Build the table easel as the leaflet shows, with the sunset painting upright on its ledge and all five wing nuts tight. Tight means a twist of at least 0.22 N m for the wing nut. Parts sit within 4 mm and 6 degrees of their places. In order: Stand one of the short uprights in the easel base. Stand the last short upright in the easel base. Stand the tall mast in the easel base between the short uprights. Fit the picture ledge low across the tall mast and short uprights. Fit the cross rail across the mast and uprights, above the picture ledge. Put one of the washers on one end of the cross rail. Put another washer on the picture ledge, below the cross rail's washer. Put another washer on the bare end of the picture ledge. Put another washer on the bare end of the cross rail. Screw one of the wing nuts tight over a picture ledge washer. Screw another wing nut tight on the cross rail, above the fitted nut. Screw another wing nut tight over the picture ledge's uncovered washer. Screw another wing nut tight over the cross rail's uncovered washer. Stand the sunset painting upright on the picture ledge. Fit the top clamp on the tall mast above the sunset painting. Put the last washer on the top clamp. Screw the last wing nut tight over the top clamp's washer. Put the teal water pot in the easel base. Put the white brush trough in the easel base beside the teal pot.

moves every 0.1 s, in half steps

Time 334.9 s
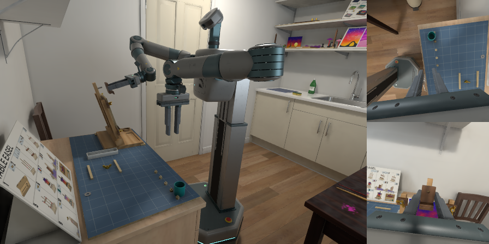C518 R396548539418528451449500586043e420484637 L493580456501600500416500446029e561502406

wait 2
R495498503
R491500501502502501500
R484502497
R483504495
R485504493500500500500
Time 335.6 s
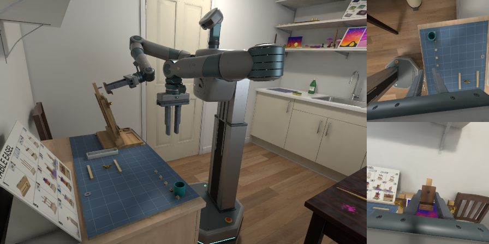C518 R394548538417528452449499586043e420484636 L493580456500600500416500446029e561502406

R489502494
R494500498
R498500499
hold
hold
hold
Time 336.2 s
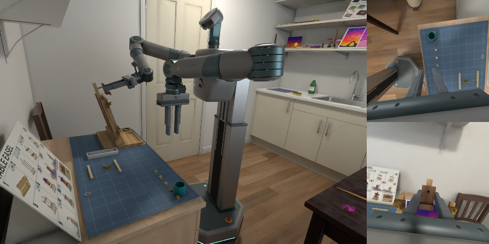C518 R392549537417528451449499586043e420485636 L493580456501600500416500446029e561502406

R499500502
R497500501
R494500498
R492502498
R490502497
R490502497
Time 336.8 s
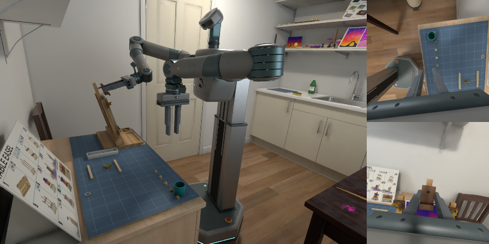C518 R391550536417528451449499586043e420485635 L493580456501600500416500446029e561502406

R490500497
R492500498
R494500498
hold
hold
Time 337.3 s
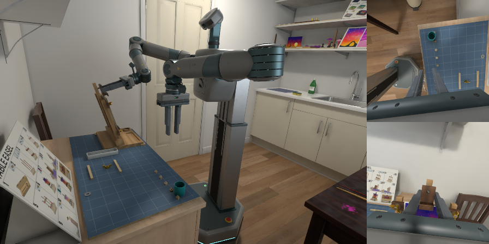C518 R389550535417528451449499586043e420486635 L493580456501600500416500446029e561502406

hold
hold
R496500499
R490502497
R487504494
R487502494
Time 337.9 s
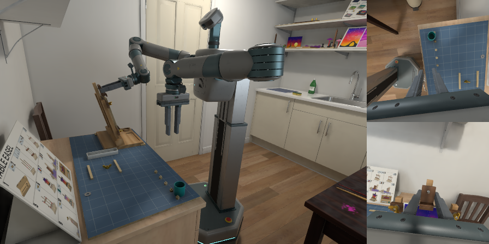C518 R387551534417528451449499586043e419487635 L493580456501600500416500446029e561502406

hold
R496498499498500499514
R499498502498500499512
hold
hold
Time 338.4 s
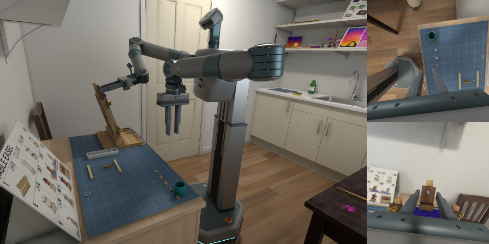C518 R386551533417528451449500586055e419487634 L493580456501600500416500446029e561502406

R505498504 L501498503500500500510
R515494511 L494498498
R529492520501500498500 L485498493
R540496538505502485500e511466526 L466508483
R546504554508504467500 L444520472499498502500
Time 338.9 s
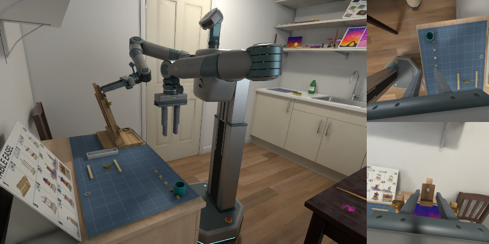C518 R391551537418532452449501586055e420486636 L490581454501600500416501446039e559501406

R546520575503514442500 L423534459499494502500e440492504
R545534592496522425500 L410542453499490502500e427490506
R547542605488534417500 L403544449499484502500
R546544613487542414475 L399546447499478502500
R549546618488550417500 L400546445499474502500
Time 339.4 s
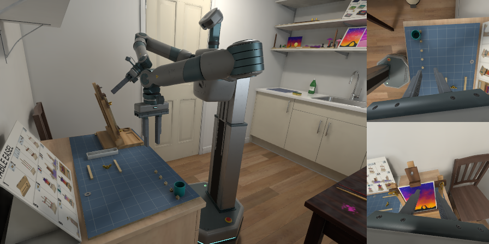C518 R399558556437568464474525593038e425477654 L471590444501600501421501439039e546500407

R553544619490556419500 L400546445497470501500
R555544624491562424500 L400544445497468501500e408506519
R558542629493566429500 L398542445497466501500e409508522
R560540636498570432500 L398540445499466502500e411512524
R562540641501574435500 L398542445499464502500e409518528
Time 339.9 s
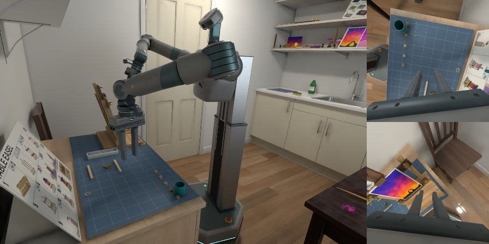C518 R410567581467592481531530590030e433478673 L450599432501600501437501422039e529502411

R568538645506578441500 L398540445499462504500
R571540648509582446500e542524580 L398540443497460503500
R572538651511584453500e546536586 L398538445497460501500
R571536653513584460500e553556597 L398538445497460501500
R571536653512584470500 L403534448497462501500
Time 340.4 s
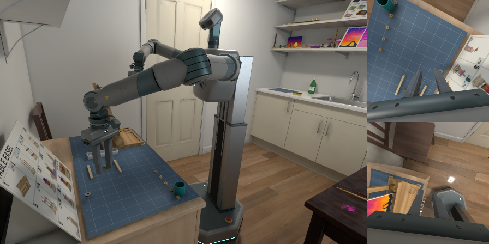C518 R424575611494600496582507557030e443484692 L429608420501600501460501408039e510508418

R571534648509582480500 L414532454497464501500
R565530634506578489500e592580609 L432526464499472504500
R556524614504570495500 L450524472499480504500
R541516582503556499500 L472522483
R526510552504538499500 L486520491
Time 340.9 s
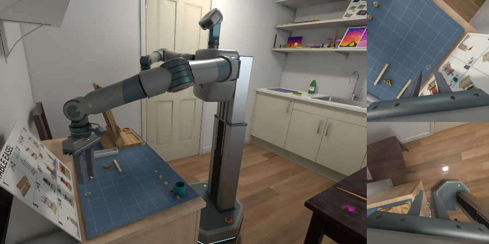C518 R435580634500600499599500511030e461499714 L417614414500600500475501403039e497516426

R511504524503522499500 L497516497
hold
R503500503502504501500
hold
R504498501
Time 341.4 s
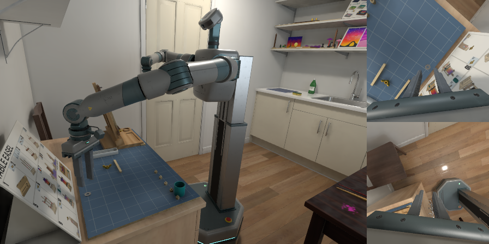C518 R436581636500600500600500504030e464501716 L417615414500600500476500403039e496517427

hold
L502506501
L502522501
L504540501
L504556501
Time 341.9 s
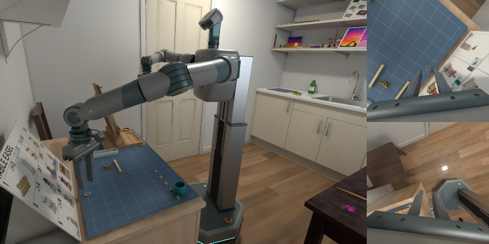C518 R436580636500600500600500504030e463501716 L417619414500600500476500403039e495519427

L504558499e482538517
L504552499
L503538499
L502524501
L502514501
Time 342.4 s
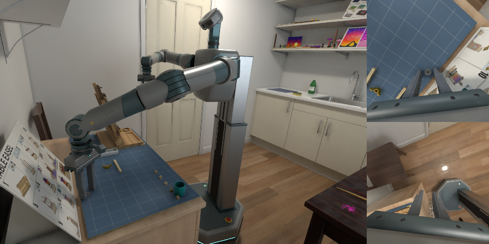C518 R436580636500600500600500504030e463501716 L417629414500600500476500403039e493525430

hold
L502502501
hold
L502500501500498500460
hold
hold
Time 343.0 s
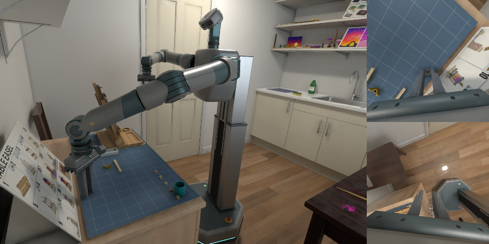C518 R436580636500600500600500504030e463501716 L417629414500600500476500403021e493526430

hold
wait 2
L504484501500502500500
L501468503497504501500
L493454517489514513500
L483448533482524524500
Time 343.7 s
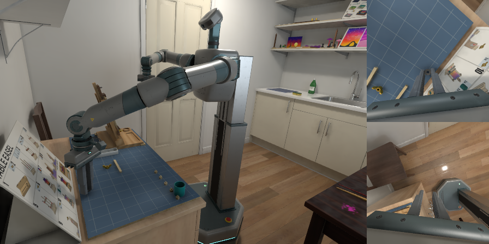C518 R436581636500600500600500504030e463501716 L416625415497600497473496404020e495523428

L476444551472534535500e546430462
L470434570466542542500e539424470
L465426585460546546500e529416482
L464418595456548545500
L462416599453546544500
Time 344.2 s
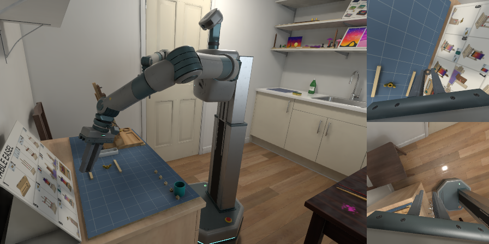C518 R436581636500600500600500504030e463501716 L409611430465590476452461421020e502507422

L463410604447546542500e492488506
L461400611438544545500e485522508
L458388621429544547500e461532523
L458376625420542548500e427524551
L460374626417536545500e413530563
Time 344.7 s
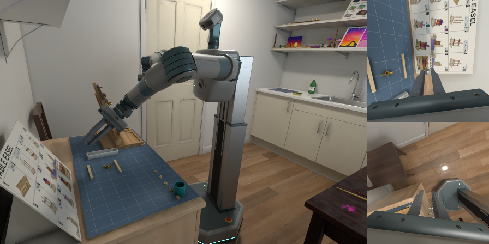C518 R436580636500600500600500504030e463501716 L401590453431558457452419466020e498507425

L469382618419530537500e408526574
L478402602430520528500
L485426573449514515500
L494452546468506507500
L497474522
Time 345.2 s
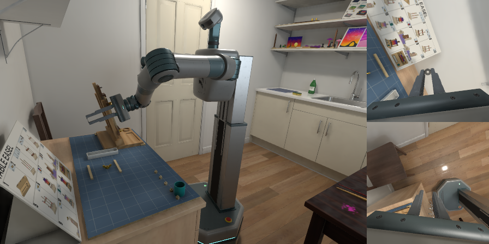C518 R436581636500600500600500504030e463501716 L397574470418528450464407507020e483509438

hold
L503496499498500499500
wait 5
L503500497
hold
hold
L503498497
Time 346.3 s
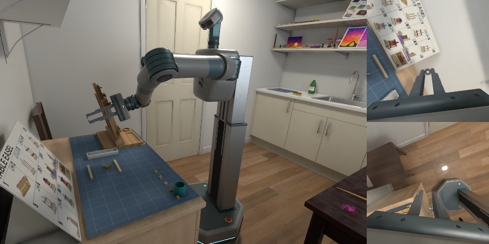C518 R436581636500600500600500504030e463501716 L397573471418528450463407508020e482509439

hold
hold
hold
B493499500
B480496499
B464492499
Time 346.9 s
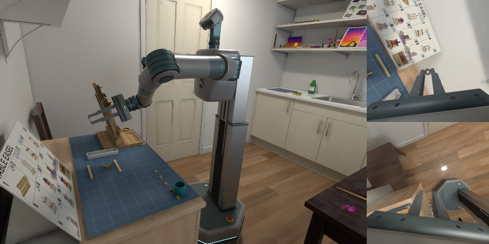C518 R439581638500600501600500504030e466501717 L400574472418529450463408508020e485509440

B452489499
B447488499
B450489498
B461492499
B476495499
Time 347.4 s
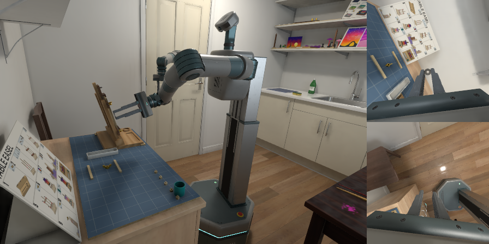C518 R463580652499600500600501504030e488501730 L423572487418527450464407509020e505509453

hold
hold
hold
L504496501
hold
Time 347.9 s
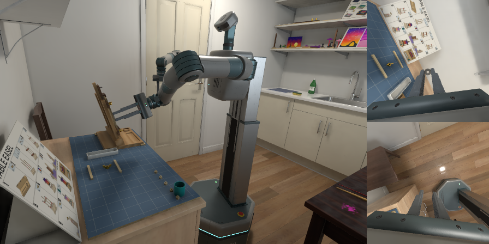C518 R462581652500600500600500504030e490501731 L422574486418528450463407508020e507509454

hold
hold
hold
hold
hold
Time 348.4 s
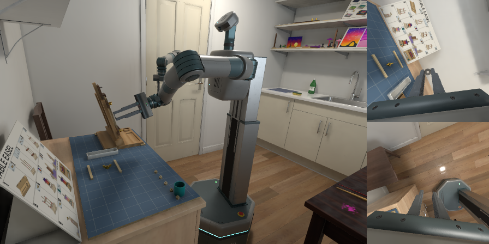C518 R462581652500600500600500504030e490501731 L422573486418528450463407508020e507509454

hold
L496480507
L484462518
L466432542
L450410566e458448554
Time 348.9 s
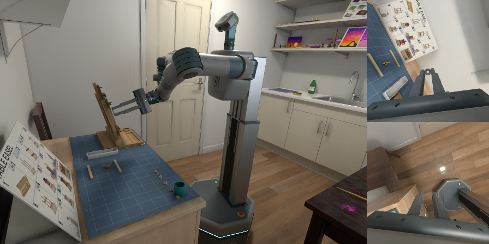C518 R462580652500600500600500504030e490501731 L419567490418528450463407508020e506506456

L440398592e445440575
L437400610e439444590
L438414625e435460603
L440426634e434474614
L442444641e435482622
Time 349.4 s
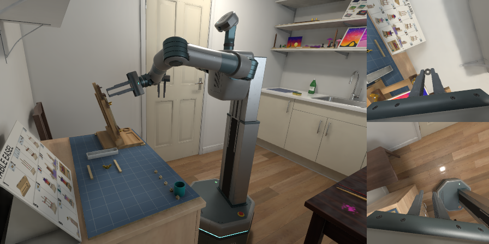C518 R462581652500600500600500504030e490501731 L405549514418528450463407508020e494496474

L447458645e439490630
L454474636
L464484617
L471496579
L478500544
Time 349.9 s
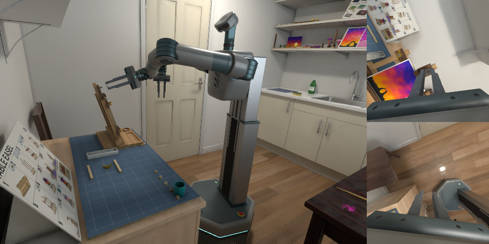C518 R462581652500600500600500504030e490501731 L396545538418528450463407508020e484496497

L485502514
hold
hold
hold
hold
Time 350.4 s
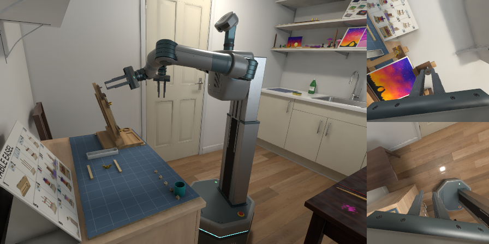C518 R462581652500600500600500504030e490501731 L395545539418528450463407508020e483497499

L499498496500502500500
L494500492
L490504486
L484504485
L485504487
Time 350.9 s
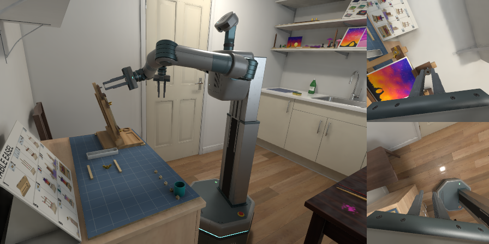C518 R462581652500600500600500504030e490501731 L392546538417528451463407509020e483498498

L488502490
L495502494
L499500496
hold
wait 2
L501498496
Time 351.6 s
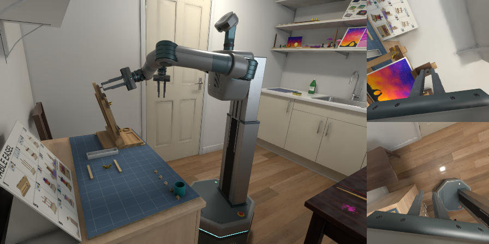C518 R462581652500600500600500504030e490501731 L391547537417528451463407509020e483498498

L499498496
L496500493
L494502492
L492502491
L492502491
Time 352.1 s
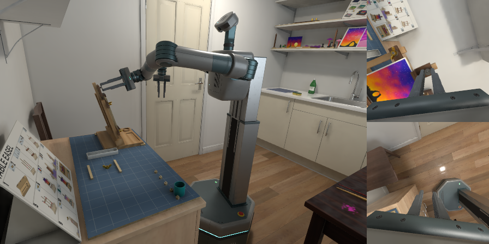C518 R462581652500600500600500504030e490501731 L389547536417528451463407509020e483499498

L492500493
L494500494
L495500494
hold
hold
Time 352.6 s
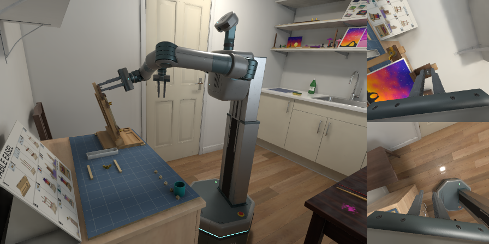C518 R462581652500600500600500504030e490501731 L388548535417528451463407509020e483500498

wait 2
L502498499
L501498496
hold
L501498496502500501515
L501498498502500501513e498498506
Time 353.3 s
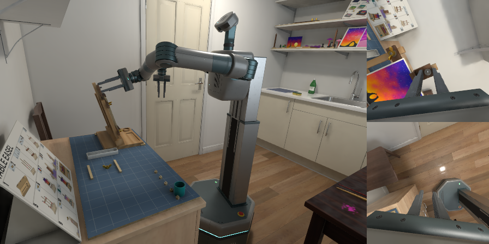C518 R462581652500600500600500504030e490501731 L387548534417528451463407508036e483500497

L502498499
hold
L504496499
L515494507
L528488511
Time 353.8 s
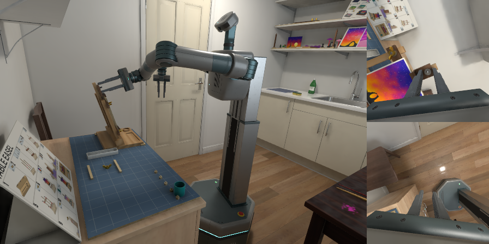C518 R462581652500600500600500504030e490501731 L388548535417528451463407508033e483499498

L540486500509498505500
L546484479519494512500
L557490438533488521500
L565494403544484526500e539524395
L570504373549482530500e558530367
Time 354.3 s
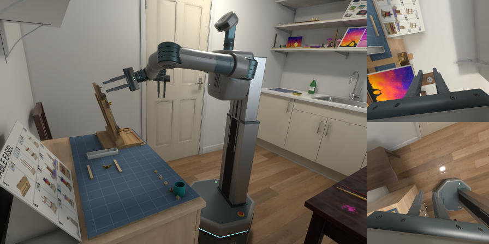C518 R462581652500600500600500504030e490501731 L398546526417528452474404489033e487500487

L570512360554482529500e571538359
L566530355561478519500e581548360
L559542355568476504500e592546363
L554562358575472488500e597544375
L548578364579470476500e598540386
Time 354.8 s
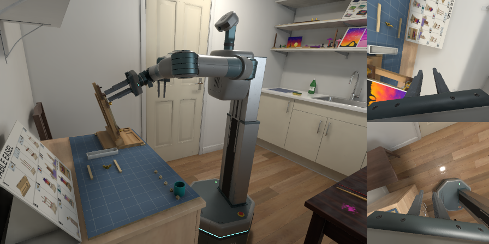C518 R462581652500600500600500504030e490501731 L410554497423545454485419444033e503508458

L541588373580466466500e586534411
L536598381579462460500e571530434
L530606394575460452500
L526614403570458448500
L520620414565456445500
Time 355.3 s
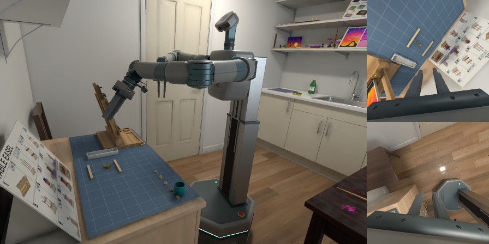C518 R462580652500600500600500504030e490501731 L417576474455585472489464407033e517515445

L517628426559456445500
L514626441549460448500
L512622454539464454500
L509616465531470461500
L508612475522474469500
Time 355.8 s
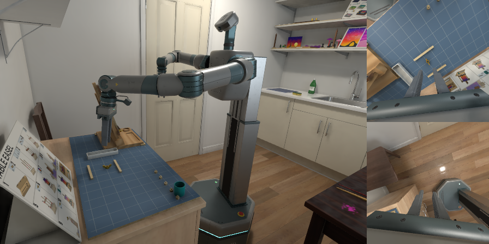C518 R462581652500600500600500504030e490501731 L418601463492600496508496400033e509525453

L507602485515480478500
L505580491e463536553
L504552495
L503524497498498499500
hold
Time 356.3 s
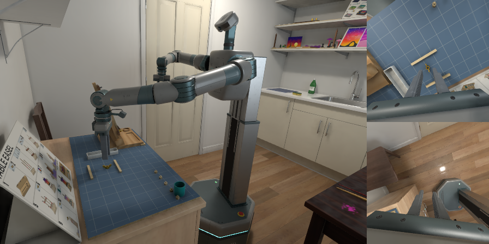C518 R462581652500600500600500504030e490501731 L419615461500600500515500401033e503532462

hold
L502500501
hold
hold
L502510501500504500500
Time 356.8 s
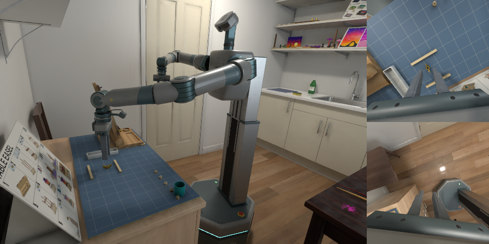C518 R462581652500600500600500504030e490501731 L418615461500600500515500401033e503533462

L502526501500510500500
L504546501500510500500
L502560501499508502500
L504558499
L504550499
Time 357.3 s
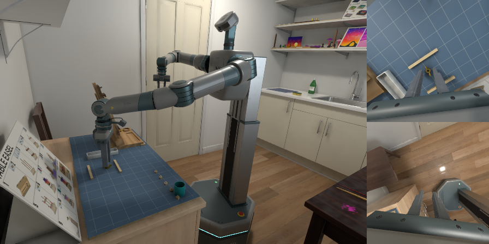C518 R462581652500600500600500504030e490501731 L418625462500600500510500400033e502538465

L502532499
L502520499
L502510499
hold
hold
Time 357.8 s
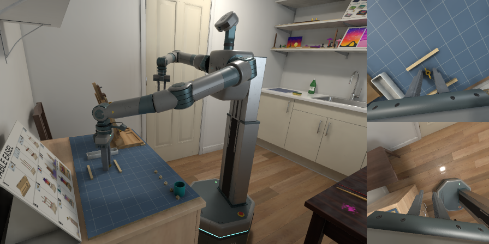C518 R462581652500600500600500504030e490501731 L418629461500600500510500400033e502540467

L504498501500502500466
hold
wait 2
L502498499
hold
hold
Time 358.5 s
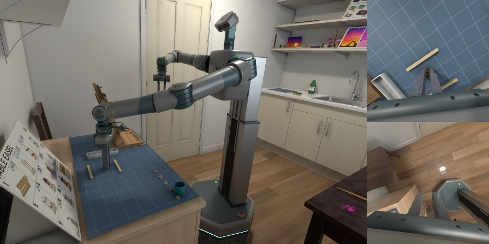C518 R462581652500600500600500504030e490501731 L418629462500600500509500400014e501540467

hold
L504482499
L503468503
L507460517496498507500
L512460537491500514500
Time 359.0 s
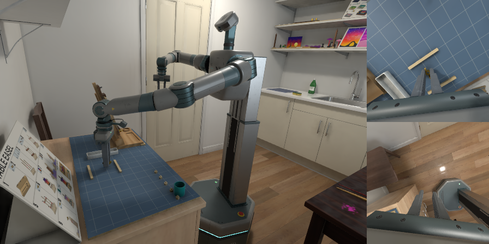C518 R462581652500600500600500504030e490501731 L418625463498600498509498400014e502539465

L519460562487498521500e549480436
L522452584485498527500e545474441
L525442604485498529500
L522432618484496531500
L519424627484496533500
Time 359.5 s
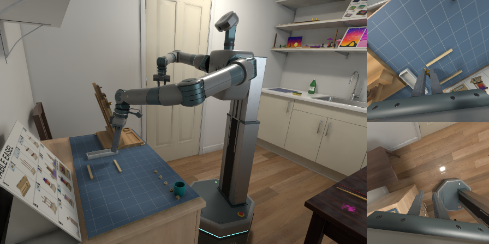C518 R462580652500600500600500504030e490501731 L422614481479597486512489401014e511534453

L513418627483494535500
L506410630483494536500
L499404625482494538500e457476539
L491398623481494540500e446474552
L483392618481494542500e435468570
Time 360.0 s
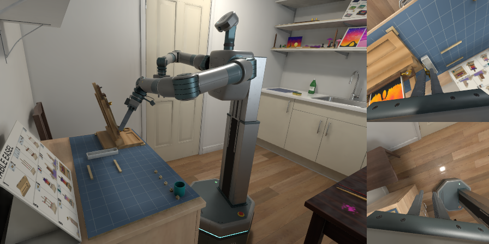C518 R462581652500600500600500504030e490501731 L422595507455585473521480404014e506529458

L477388616481494542500
L466382609480494544500
L458378602480494544500
L448374593480494546500e436460600
L440370586480494546500e442456601
